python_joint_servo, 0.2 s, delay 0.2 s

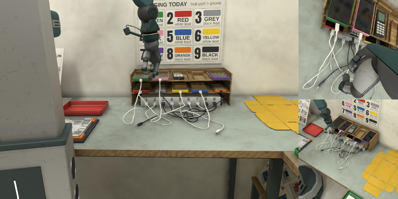R joints 71 46 114 13 -31, 190 -397 987, -43 30 -85, 63 -58 -52, 8, tips 17 31 106, 18 64 108, 6 43 74. Torso joints 854. Base. Camera -742 -262 1178, 95 -14 -29, -15 -99 -3
arm.servo_j([1.244, 0.804, 1.991, 0.229, -0.538])
arm.gripper.move(0.008)
arm.move_thumb(0.017, 0.031, 0.106)
arm.move_index(0.018, 0.064, 0.108)
arm.move_middle(0.006, 0.043, 0.074)
torso.move(0.854)
base.move(0.000, 0.000, 0.000)

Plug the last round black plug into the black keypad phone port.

arm.servo_j([1.255, 0.854, 1.886, 0.415, -0.780])
arm.move_index(0.018, 0.063, 0.108)
arm.move_middle(0.006, 0.044, 0.074)
